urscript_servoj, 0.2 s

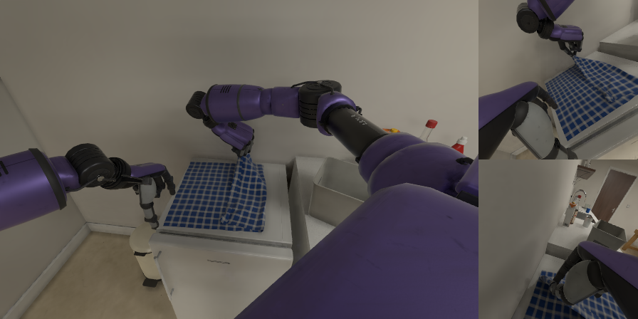R joints 92 38 -101 68 71 -113 174, 834 -636 135, 21 -26 -94, -78 -62 0, 0, tips 26 71 216, 29 95 217, 12 79 110, -18 75 98, -39 73 89. L joints 87 10 -95 87 -113 49 -137, 740 -187 113, -10 -10 -99, -71 70 0, 96, tips 26 1 218, 26 -165 220, 11 -76 130, -17 -71 116, -37 -69 104. Torso joints 519. Head -38 34. Camera 113 -54 724, 65 -51 -57, -61 -79 1
servoj([1.6009, 0.6644, -1.7703, 1.1800, 1.2366, -1.9781, 3.0447]) # right
rq_move(255) # right
set_thumb([0.026, 0.071, 0.216]) # right
set_index([0.029, 0.095, 0.217]) # right
set_middle([0.012, 0.079, 0.110]) # right
set_ring([-0.018, 0.075, 0.098]) # right
set_little([-0.039, 0.073, 0.089]) # right
servoj([1.5184, 0.1783, -1.6549, 1.5159, -1.9646, 0.8632, -2.3956]) # left
rq_move(110) # left
set_thumb([0.026, 0.001, 0.218]) # left
set_index([0.026, -0.165, 0.220]) # left
set_middle([0.011, -0.076, 0.130]) # left
set_ring([-0.017, -0.071, 0.116]) # left
set_little([-0.037, -0.069, 0.104]) # left
set_torso([0.519])
set_head([-0.6616, 0.5931])

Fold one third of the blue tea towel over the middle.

servoj([1.5767, 0.6674, -1.7321, 1.1821, 1.2060, -1.9944, 3.0496]) # right
set_thumb([0.029, 0.095, 0.206]) # right
set_index([0.033, 0.072, 0.208]) # right
set_ring([-0.018, 0.075, 0.097]) # right
set_little([-0.038, 0.073, 0.089]) # right
servoj([1.5164, 0.1786, -1.6558, 1.5153, -1.9650, 0.8617, -2.3964]) # left
set_index([0.026, -0.164, 0.220]) # left
set_ring([-0.017, -0.071, 0.115]) # left
set_torso([0.521])
set_head([-0.6611, 0.5900])
